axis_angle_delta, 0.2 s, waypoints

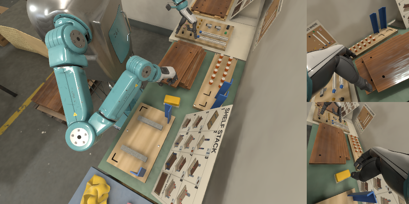R 366 -201 215, -4 8 -100, 87 49 0, 20, tips 15 30 124, 21 64 125, 4 64 125. L 452 183 160, -7 -23 -97, -95 32 0, 71, tips 15 12 123, 15 -105 124, 6 -44 74. Base. Camera 404 -595 808, -12 44 -89, 99 14 -6

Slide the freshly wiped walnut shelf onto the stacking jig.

right position: -0.3 1.2 -0.7; rotation: 0.22 0.03 -0.97 7.4; gripper: 2.0; thumb: 0.0 0.0 0.0; index: 0.0 0.0 0.0; middle: 0.0 0.0 0.0
left thumb: 0.0 0.1 0.0; index: 0.1 -0.2 0.0; middle: 0.0 0.0 0.0
